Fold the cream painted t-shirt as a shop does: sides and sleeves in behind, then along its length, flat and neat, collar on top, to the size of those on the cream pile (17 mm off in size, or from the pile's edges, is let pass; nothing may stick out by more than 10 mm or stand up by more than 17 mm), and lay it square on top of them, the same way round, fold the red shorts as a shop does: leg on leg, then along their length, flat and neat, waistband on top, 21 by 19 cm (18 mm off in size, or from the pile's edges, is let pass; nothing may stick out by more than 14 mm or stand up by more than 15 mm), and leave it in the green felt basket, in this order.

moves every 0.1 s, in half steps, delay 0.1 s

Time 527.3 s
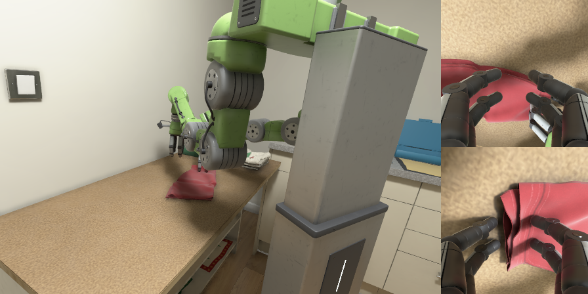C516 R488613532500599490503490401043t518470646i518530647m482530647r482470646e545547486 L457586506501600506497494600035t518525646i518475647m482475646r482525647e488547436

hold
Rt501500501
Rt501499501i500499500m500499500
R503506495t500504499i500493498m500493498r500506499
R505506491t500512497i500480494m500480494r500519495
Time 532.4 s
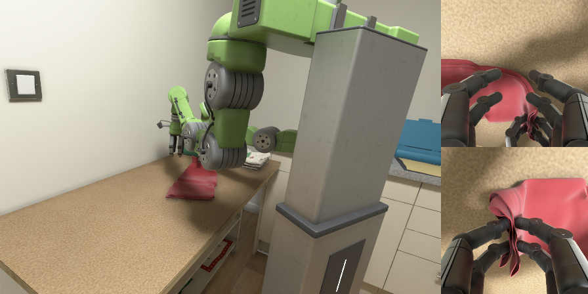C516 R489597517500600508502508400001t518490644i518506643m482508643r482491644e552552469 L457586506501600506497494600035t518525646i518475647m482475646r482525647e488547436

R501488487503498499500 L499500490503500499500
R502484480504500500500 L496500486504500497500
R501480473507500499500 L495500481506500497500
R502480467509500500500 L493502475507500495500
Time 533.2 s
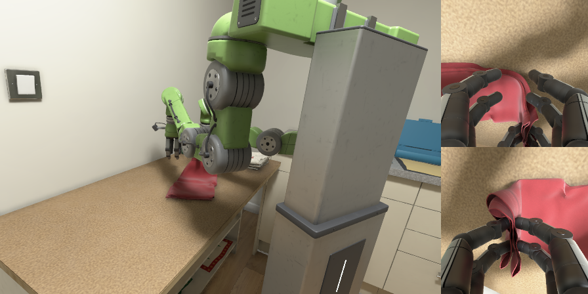C516 R489591506500598517503517402001t518490644i518506643m482508643r482491644e555553460 L455587499505599514498486599035t518525646i518475647m482475646r482525647e487552427

R503502454511500501500 L491502472508500493500
R502504455511500501500 L491502472508500493500
R504508456510500499500 L491502472509502496500
R504508456510500499500 L492504473509502496500
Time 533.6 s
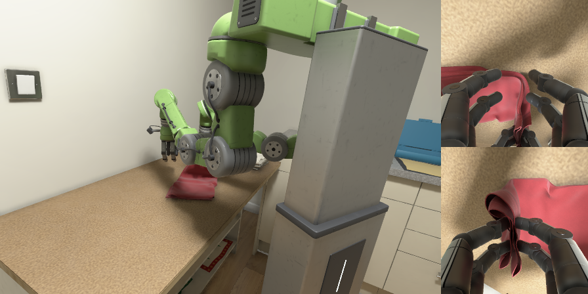C516 R489592497499597525503525403001t518490644i518506643m482508643r482491644e558556454 L452587494509598520498480598035t518525646i518475647m482475646r482525647e487555421

R503512458509500500500 L491502475507500495500
R502514460509500500500 L493502475507500495500
R504518461507500499500 L495502481506500497500
R504522463507500499500 L497502485504500497500
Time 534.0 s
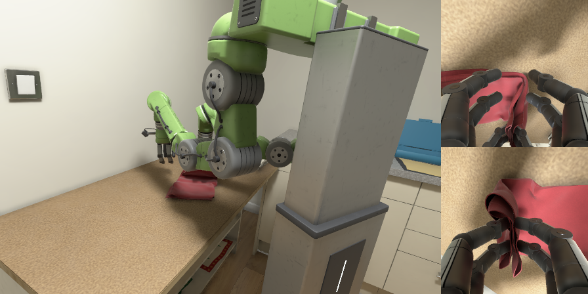C516 R489594489499595532503532405001t518489644i518506643m482508643r482491644e561559449 L450588489512596526497474597035t518525646i518475647m482475646r482525647e488558417

R504526468506500501500 L499500490504500497500
R502526471506500501500 L499498493
R502524476m500474485
R504522481503500499500
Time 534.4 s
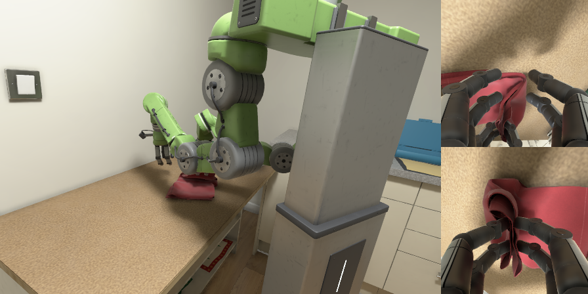C516 R489599483499593536503536407001t518489644i518506643m482507643r482490644e562562447 L450588487514595528497472596035t518525646i518475647m482475646r482525647e488558416

R503518486
R503514490
R503510495
R502506497
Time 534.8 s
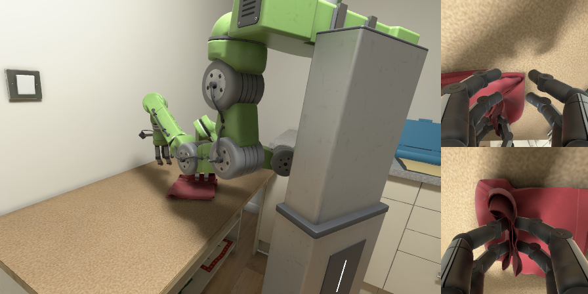C516 R490603480500593537503537407001t518489644i518506643m482507643r482490644e564564446 L450588487514595528497472596035t518525646i518475647m482475646r482525647e488558416

hold
hold
R503498499502500501500
hold
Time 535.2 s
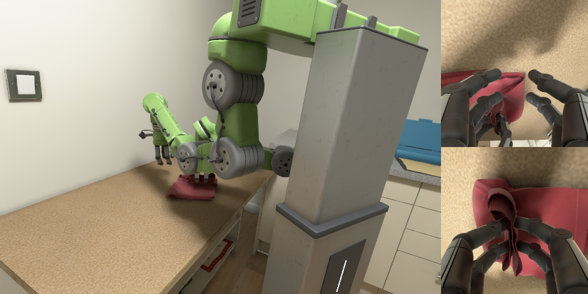C516 R489604480499593537503537407001t518489644i518506643m482507643r482490644e564565445 L450588487514595528497472596035t518525646i518475647m482475646r482525647e488558416

hold
hold
R502500497
R502502497502500501500
R503506495
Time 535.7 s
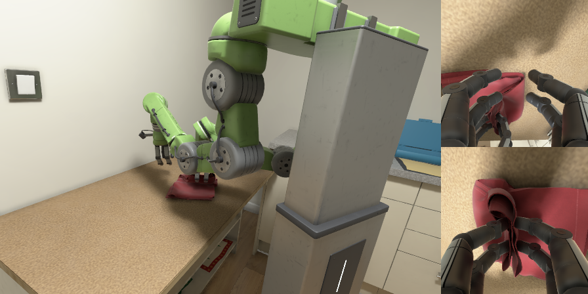C516 R489604480499593538503538408001t518489644i518506643m482507643r482490644e564565445 L450588487514595528497472596035t518525646i518475647m482475646r482525647e488558416

R504508493504500500500
R504510493504500500500
R505510496504500500500
R504510497504500500500
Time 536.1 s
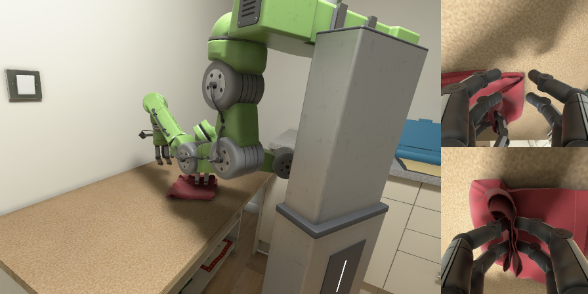C516 R490606479499591540503540409001t518489644i518506643m482507643r482490644e565566444 L450588487514595528497472596035t518525646i518475647m482475646r482525647e488558416

R502510497
R502508497502500501500
Ri500475486
R503502499t500514493i500483491m500482491r500520489
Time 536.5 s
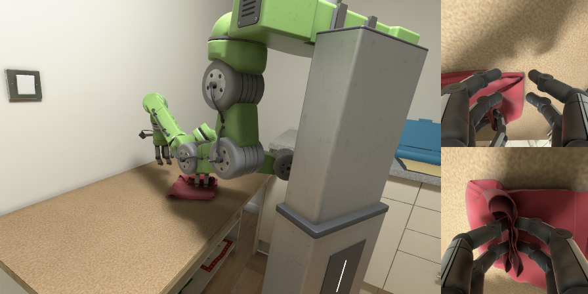C516 R490608479499591542503542409001t518489644i518506643m482507643r482490644e565567444 L450588487514595528497472596035t518525646i518475647m482475646r482525647e488558416

Rt500502499i500499499m500497499r500505498
Rt500494502i500511503m500509503r500493502
Rt500492502i500513504m500511503r500491502
Rt500492503i500513504m500512504r500490503
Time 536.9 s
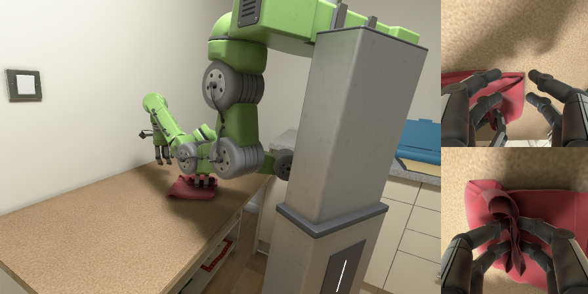C516 R490608479499591542503542409013t518485646i518514645m482513645r482486645e565567444 L450588487514595528497472596035t518525646i518475647m482475646r482525647e488558416

Rt500495501i500506502m500507502r500494502
Ri500503500m500503500r500497500
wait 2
Rt500498500i500502500m500502500r500498500
R503498495491500500500
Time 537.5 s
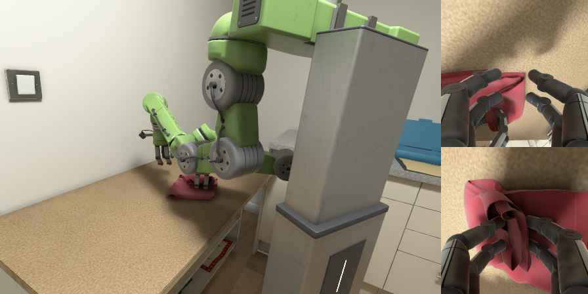C516 R490608479499591542503542409024t518480647i518520647m482520646r482480646e565567444 L450588487514595528497472596035t518525646i518475647m482475646r482525647e488558416

R502498492482500499500t500497500i500502500m500502500r500497500
R502498492478500499500t500496500i500504500m500504500r500496500
R503498495479500500500t500498500i500502500m500502500r500497500
R503498495481500501500t500495500i500505500m500506500r500495500
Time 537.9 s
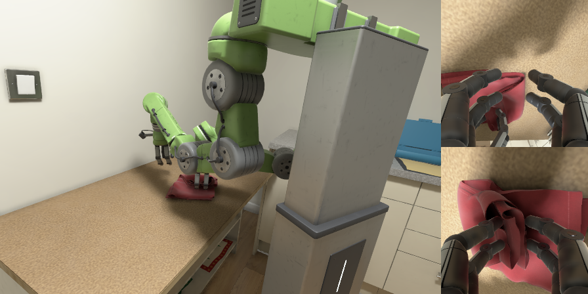C516 R490608477500595533503533406030t518477647i518523647m482522647r482477646e564566445 L450588487514595528497472596035t518525646i518475647m482475646r482525647e488558416

R503496495484500500500t500498500i500502500m500502500r500498500
R502496492488500500500t500494500i500507500m500506500r500494500
R502498492490500501500t500498500i500502500m500502500r500498500
R502500492491500500500t500493500i500507500m500507500r500493500
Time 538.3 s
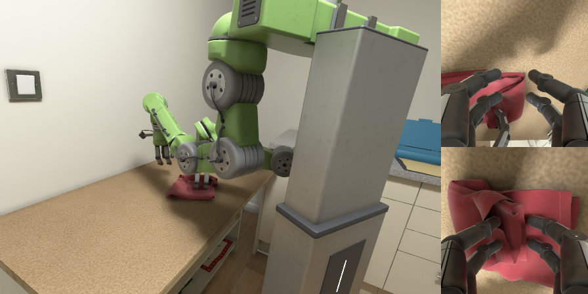C516 R490608475500598521503521402040t518472647i518528647m482528647r482472647e564565447 L450588487514595528497472596035t518525646i518475647m482475646r482525647e488558416

R503498495491500500500t500498500i500502500m500502500r500498500
R501498494491500500500t500493500i500507500m500507500r500493500
R502498492493500501500t500498500i500502500m500502500r500498500
R504498493496500500500t500494500i500506500m500506500r500494500
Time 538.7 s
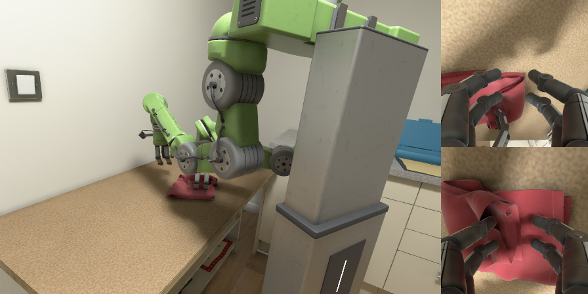C516 R490608474500599515503515401050t518466647i518533647m482533647r482467647e563565448 L450588487514595528497472596035t518525646i518475647m482475646r482525647e488558416

R504498493496500500500
R501498494496500500500m500504500r500496500
R501498494496500500500
hold
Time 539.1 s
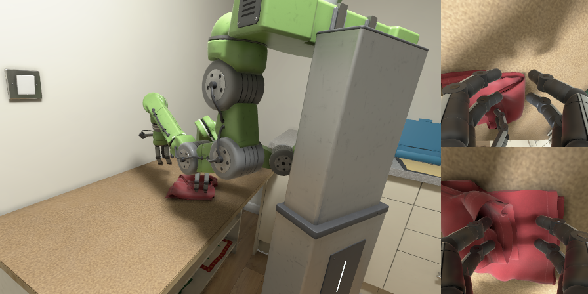C516 R490608473500599512503512401059t518462647i518537647m482537647r482463647e563564448 L450588487514595528497472596035t518525646i518475647m482475646r482525647e488558416

R504498497497500501500
hold
hold
R501496498
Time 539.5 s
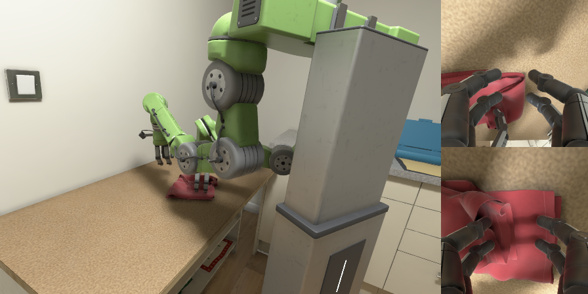C516 R490608472500600510503510401059t518462647i518537647m482538647r482462647e563564448 L450588487514595528497472596035t518525646i518475647m482475646r482525647e488558416

R502490497 L505498498497500501500
R501482494 L509498500496500503500
R503476495497500501500 L512498500496500503500
R504468500496500500500 L514496499494500503500
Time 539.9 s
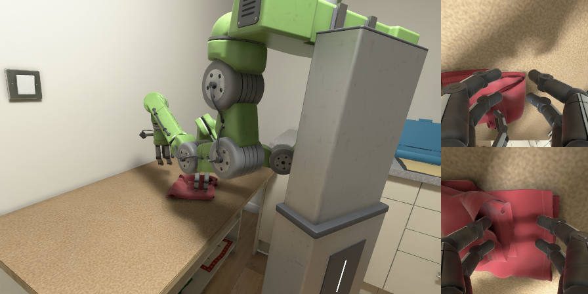C516 R490606471500600510503510401059t518462647i518537647m482538647r482462647e563563448 L451588487513596526497474596035t518525646i518475647m482475646r482525647e488558416

R509462508496500500500 L518496501491500504500
R514460512496500500500 L520496502491500504500
R519462520496500500500 L520496502491500504500
R520464522496500500500 L521496500491500504500
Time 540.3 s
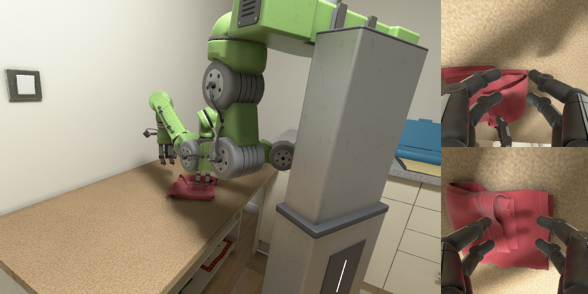C516 R492598473500600507503507400059t518462647i518538647m482538647r482462647e563558450 L453588488510597521498479598035t518525646i518475647m482475646r482525647e490556417

R520470525496500500500 L521496500491498504500
R521474528496500500500 L519496499491498504500
R522474531496500500500 L519496499491500504500
R524478532497500498500 L520496502491500504500
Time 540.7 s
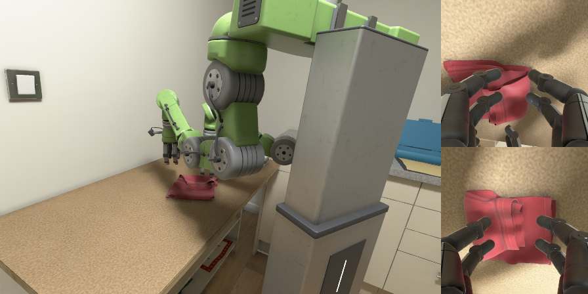C516 R496592479499600503503503400059t518462647i518538647m482538647r482462647e565554452 L457587487508599514497486599035t518525646i518475647m482475646r482525647e491554418

R523482533497500498500 L518498501491500504500
R520486530e508474511 L516496500493500505500e503496506
R518490526498500499500 L512498500494500503500
R514492517498500499500 L509498500
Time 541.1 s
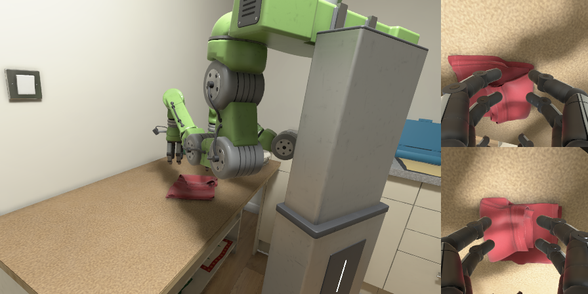C516 R500589485500600501503501400059t518462647i518538647m482538647r482462647e566550454 L460587488504600508498492600035t518525646i518475647m482475646r482525647e493552420

R510496510 L505500498
R504498505 L505498498
L503498499499500502500
R501498498
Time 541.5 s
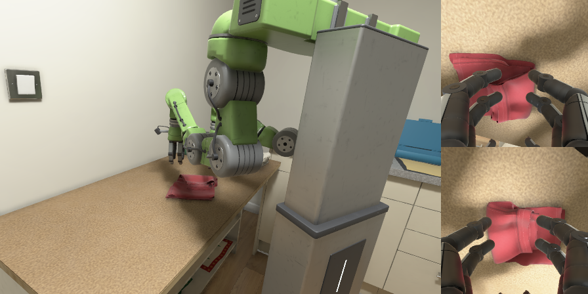C516 R501588488501600500503500400059t518462647i518538647m482538647r482462647e566549455 L461587488504600507498493600035t518525646i518475647m482475646r482525647e493552420

hold
Rt500503500i500497500m500497500r500503500
Rt500505500i500495500m500495500r500505500
R499500497t500505500i500495500 L501498498
R496500495t500505500i500495500m500495500r500505500 L498498499501500498500
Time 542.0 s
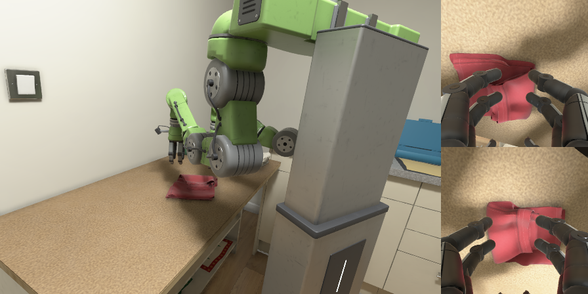C516 R501588487501600500503500400053t518465647i518535647m482535647r482465647e566549455 L461587488504600507498493600035t518525646i518475647m482475646r482525647e493552420

R493500492t500506500i500495500m500495500r500505500 L497498501
R491502491t500506500i500495500m500495500r500505500 L496498503
R490504490t500506500i500495500m500495500r500505500 L497498501
R488506489t500506500i500494500m500495500r500505500 L496500500
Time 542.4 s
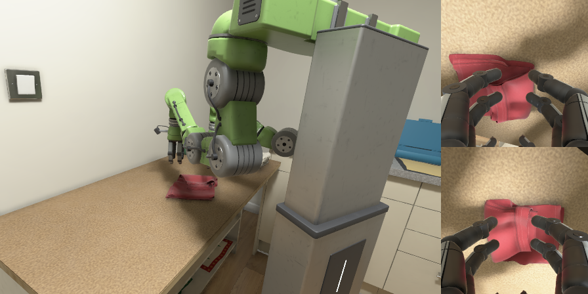C516 R499589486501600500503500400041t518472647i518529647m482529647r482471647e565549454 L460587488504600507498493600035t518525646i518475647m482475646r482525647e492552421

R489508487t500506500i500494500m500495500r500505500 L496500500501500498500
R490510485t500506500i500494500m500495500r500505500 L496498503
R489510487t500506500i500494500m500495500r500505500 L496498503
R489514487t500506500i500494500m500495500r500505500
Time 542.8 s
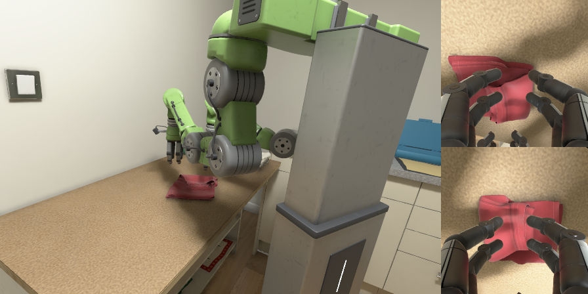C516 R497591484501600500503500400027t518479647i518523647m482524647r482476647e563551454 L459587489505600508498493600035t518525646i518475647m482475646r482525647e491552421

R489518487t500506500i500494500m500495500r500505500
R489522487t500506500i500494500m500495500r500505500 L501498498
R491522488t500506500i500494500m500495500r500505500
R496522491t500506500i500494500m500495500r500505500
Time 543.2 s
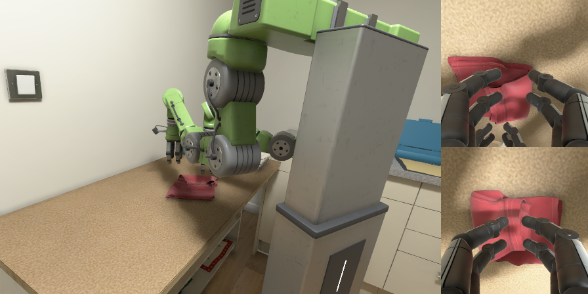C516 R494595481501600500503500400013t518487647i518516647m482518647r482482647e562554453 L458587489505600508498493600035t518525646i518475647m482475646r482525647e491552421

R498524495t500506500i500494500m500495500r500505500
R500524496t500506500i500494500m500495500r500505500
R502522497i500494500m500495500r500505500
R504518497i500494500m500495500r500505500
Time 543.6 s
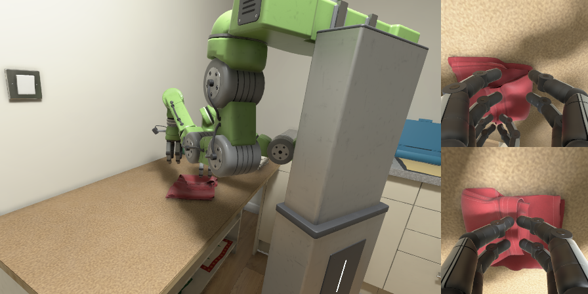C516 R493600480501600500503500400000t518494647i518509647m482512647r482488647e562557453 L458587489505600508498493600035t518525646i518475647m482475646r482525647e491552421

R503514499i500495499m500494500r500505500
R503510499m500494500r500505500
R503506499t500503498i500496498m500498499r500501499
Rt500509496i500488495m500492496r500508496
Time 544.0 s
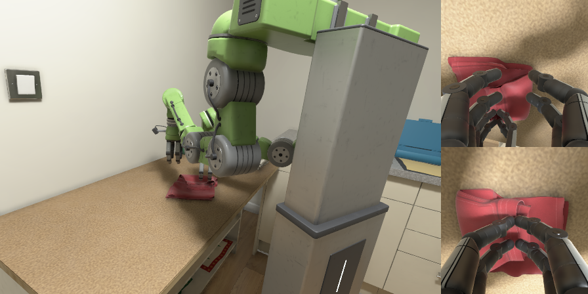C516 R493603480501600500503500400000t518494648i518507648m482507647r482492647e563559453 L458587489505600508498493600035t518525646i518475647m482475646r482525647e491552421

R503504499t500517491i500476487m500481489r500520489
R503506499t500524486i500466478m500471481r500530481
R504510497t500526484i500463475m500469479r500532479
R505512498i500464475
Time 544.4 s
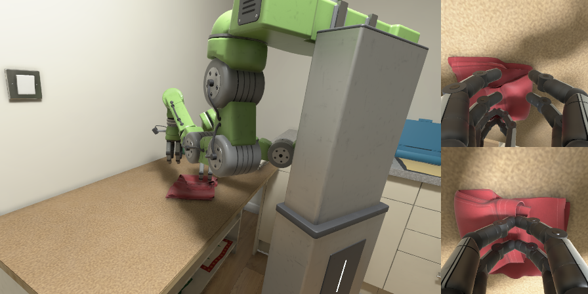C516 R493604480501600500503500400000t518496646i518506647m482505645r482495645e563560453 L458587489505600508498493600035t518525646i518475647m482475646r482525647e491552421

R505514498r500530480
R504516500
R504516500
R505516498
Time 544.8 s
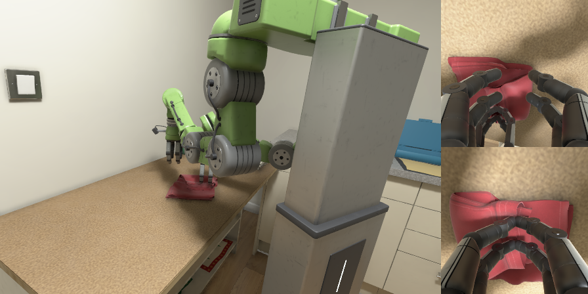C516 R494608480501600500503500400000t518497646i518506647m482505645r482495645e564561453 L458587489505600508498493600035t518525646i518475647m482475646r482525647e491552421

R505516498
R505514498
R504510500
R504508500
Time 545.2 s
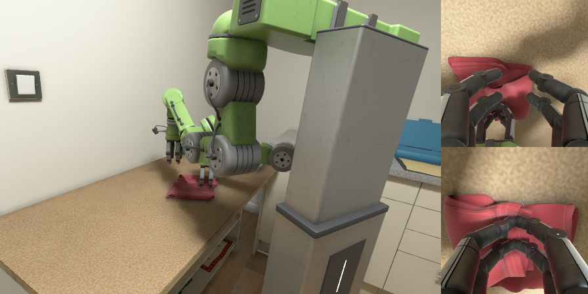C516 R495611480501600500503500400000t518497646i518506647m482505645r482495645e565563452 L458587489505600508498493600035t518525646i518475647m482475646r482525647e491552421

R503506499
hold
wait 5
R503500499
R504496500
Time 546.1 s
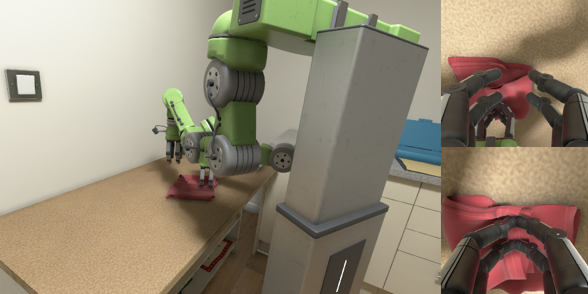C516 R495611480501600500503500400000t518497646i518506647m482505645r482495645e565563452 L458587489505600508498493600035t518525646i518475647m482475646r482525647e491552421

R504492500
R503488499
R504486497
R505486498
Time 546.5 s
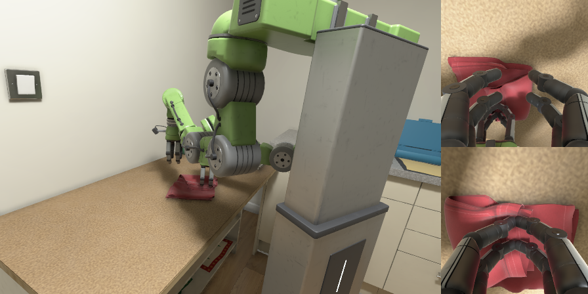C516 R495610480501600500503500400000t518497646i518506647m482505645r482495645e565563452 L458587489505600508498493600035t518525646i518475647m482475646r482525647e491552421

R507486499
R509488500
R512490500
R512498500
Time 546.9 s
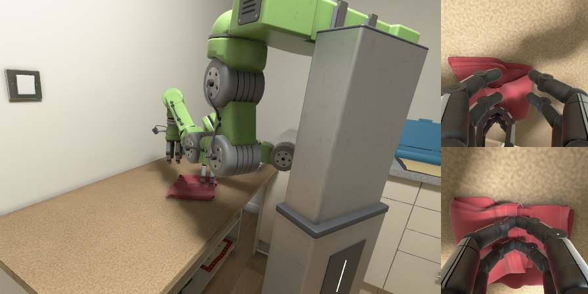C516 R496607480501600500503500400000t518497646i518506647m482505645r482495645e566562452 L458587489505600508498493600035t518525646i518475647m482475646r482525647e491552421

R512506500
R510512499
R507512499
R505514498
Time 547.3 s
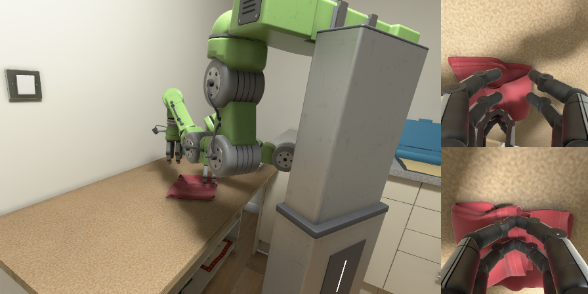C516 R498609480501600500503500400000t518497646i518506647m482505645r482495645e567563452 L458587489505600508498493600035t518525646i518475647m482475646r482525647e491552421

R503512499
R503512499
R503512499
R504512497
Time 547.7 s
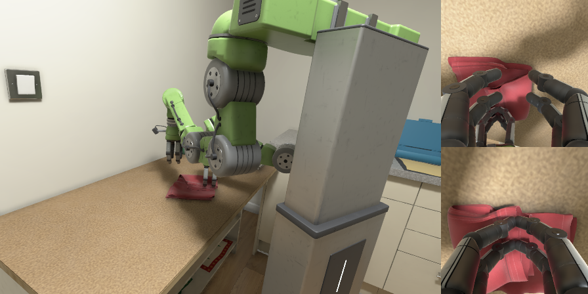C516 R498611480501600500503500400000t518497646i518506647m482505645r482495645e568564452 L458587489505600508498493600035t518525646i518475647m482475646r482525647e491552421

R503508499
hold
hold
hold
hold
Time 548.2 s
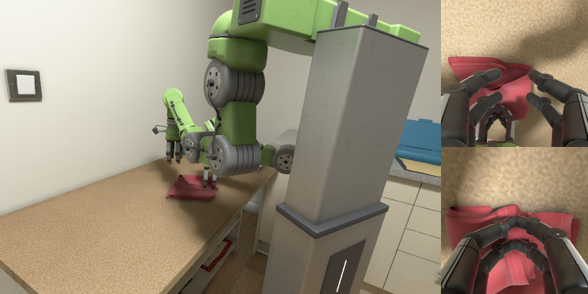C516 R498612480500600500503500400000t518497646i518506647m482505645r482495645e568564451 L458587489505600508498493600035t518525646i518475647m482475646r482525647e491552421

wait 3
R503500499
R503494499
R503484499
R501474498
R503464499
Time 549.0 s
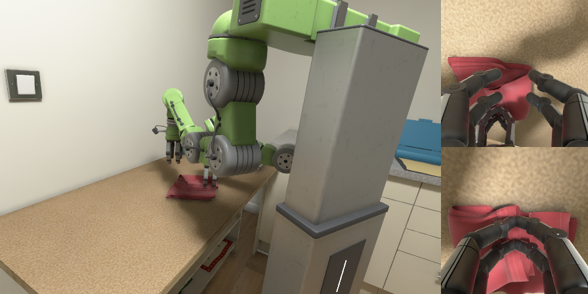C516 R498609480501600500503500400000t518497646i518506647m482505645r482495645e568563452 L458587489505600508498493600035t518525646i518475647m482475646r482525647e491552421

R502458501t500524485i500464476m500470480
R505456507t500514491i500475485m500480488r500519488
R507456513t500494498i500499496m500502498r500498498
R508458518t500480500i500517499m500518501r500482501
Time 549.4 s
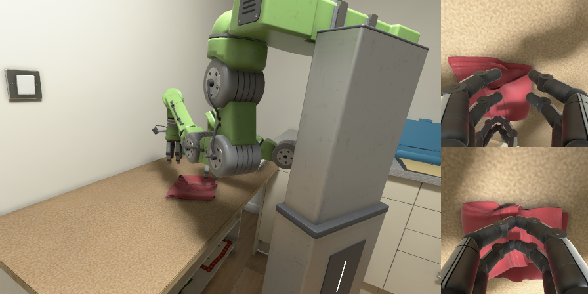C516 R499601481500600500503500400000t518496646i518506647m482505645r482495645e567560452 L458587489505600508498493600035t518525646i518475647m482475646r482525647e491552421

R510460524t500480501i500520500m500520502r500481502
R510462526i500518502
R510466526m500508501
R509474525
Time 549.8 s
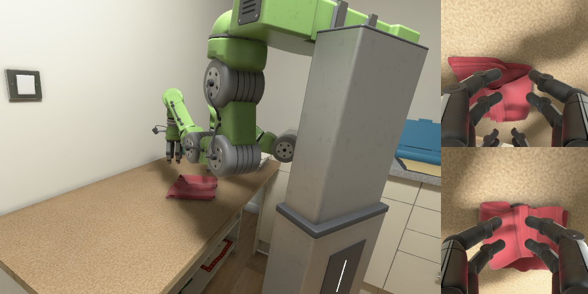C516 R500593486500600500503500400032t518475647i518523646m482523647r482477646e566554454 L458587489505600508498493600035t518525646i518475647m482475646r482525647e491552421

R508480523
R506486517r500499500
R505490512
R504494505
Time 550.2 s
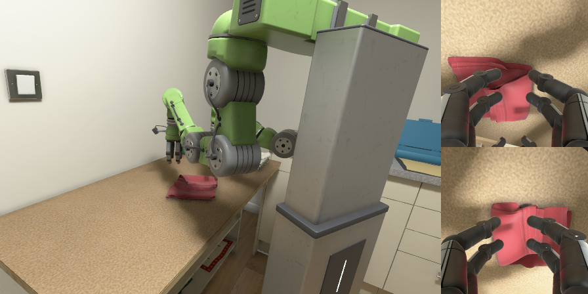C516 R502590491501600500503500400034t518475647i518525647m482525647r482475647e566551456 L458587489505600508498493600035t518525646i518475647m482475646r482525647e491552421

hold
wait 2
R499500497 L501498498
R497502496t500499500i500501500m500501500r500499500 L497498496501500498500
R493504492 L495498493
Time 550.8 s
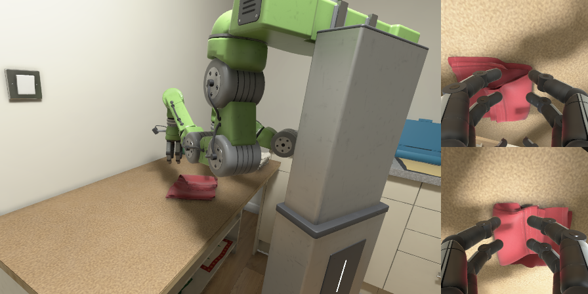C516 R501589491501600500503500400034t518475647i518525647m482525647r482475647e565550456 L458587489505600508498493600035t518525646i518475647m482475646r482525647e491552421

R491504488t500498500i500502500m500502500r500497500 L491498491504500497500
R486508483i500502500m500502500 L489500487506500497500
R484510480t500498500i500502500m500502500 L487500486506500497500
R480514478i500502500m500502500r500498500 L485498485506500497500
